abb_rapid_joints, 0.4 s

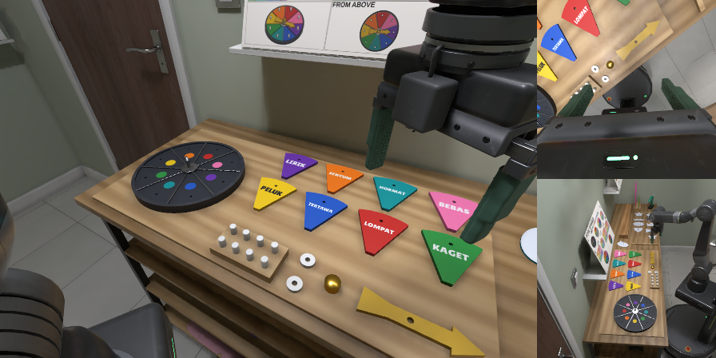R joints -3 16 89 0 75 3, 472 -42 267, 0 0 -100, 0 -100 0, 110. Torso joints 405. Base. Camera 257 -173 444, 30 73 -61, 91 -41 -5
MoveAbsJ [-3.4,16.2,88.6,0.0,75.2,3.4], vmax, fine, tool0;
g_MoveTo 110.0;
Set_torso [405.0];
Set_base [0.0,0.0,0.0];

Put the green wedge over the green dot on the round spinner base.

MoveAbsJ [-3.4,16.2,88.7,0.0,75.2,3.4], vmax, fine, tool0;
Set_base [16.6,-20.7,0.0];
